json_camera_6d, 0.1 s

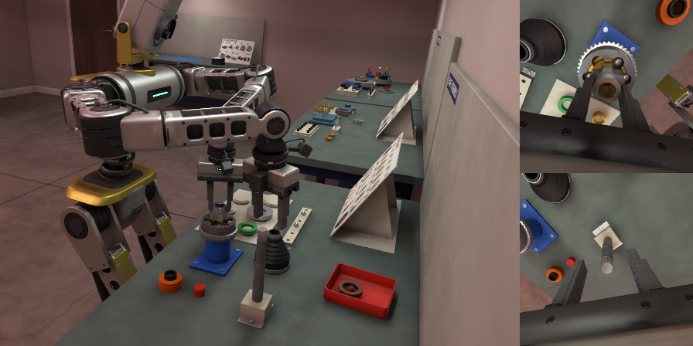R 21 91 875, 0 91 42, 73 28 -62, 56. L -103 82 1083, -7 93 35, -100 -6 -3, 35. Base. Camera 632, 7 -93 -35
{"right": {"position": [0.021, 0.091, 0.875], "rotation": [0.685, -0.309, 0.660, 0.729, 0.284, -0.623], "gripper": 0.056}, "left": {"position": [-0.103, 0.082, 1.083], "rotation": [0.004, 0.355, -0.935, -0.998, -0.061, -0.028], "gripper": 0.035}, "base": [0.000, 0.000, 0.000]}

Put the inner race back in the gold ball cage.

{"right": {"position": [0.011, 0.096, 0.869], "rotation": [0.579, -0.290, 0.762, 0.814, 0.258, -0.520], "gripper": 0.056}, "left": {"position": [-0.103, 0.081, 1.083], "rotation": [0.004, 0.353, -0.936, -0.998, -0.061, -0.027], "gripper": 0.025}, "base": [0.000, 0.000, 0.000]}
